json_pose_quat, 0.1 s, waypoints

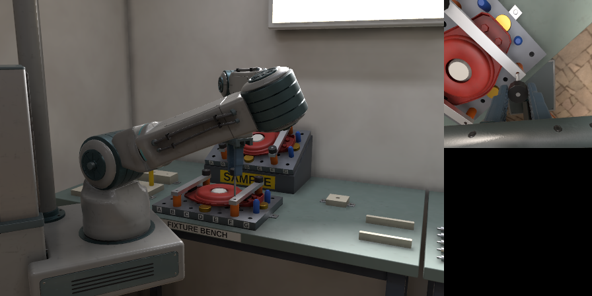R 390 63 151, 0 0 -100, -3 -100 0, 27. Base. Camera -140 -925 455, 44 87 -22, 90 -45 0
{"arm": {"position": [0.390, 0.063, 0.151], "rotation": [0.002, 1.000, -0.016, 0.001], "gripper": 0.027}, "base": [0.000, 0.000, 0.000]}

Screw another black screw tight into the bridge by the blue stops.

{"arm": {"position": [0.389, 0.064, 0.148], "rotation": [0.002, 1.000, -0.017, 0.001], "gripper": 0.000}, "base": [0.000, 0.000, -0.001]}
